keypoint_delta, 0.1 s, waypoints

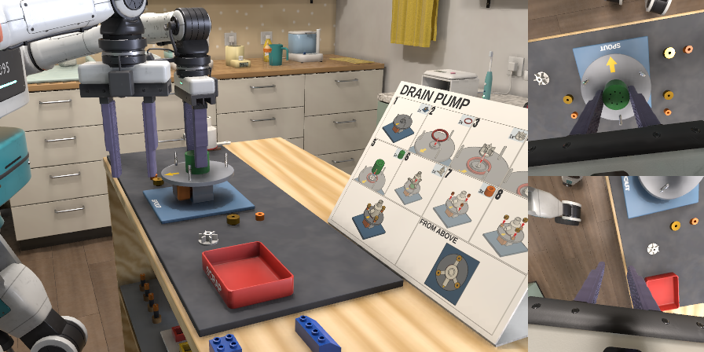R -208 258 808, 0 100 0, 100 0 4, 44. L -137 308 1034, 0 100 0, -39 0 92, 48. Camera 416, 0 32 95, 100 0 0

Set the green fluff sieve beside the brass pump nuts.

R501501501500499499500500500 L500485500501500496499500504
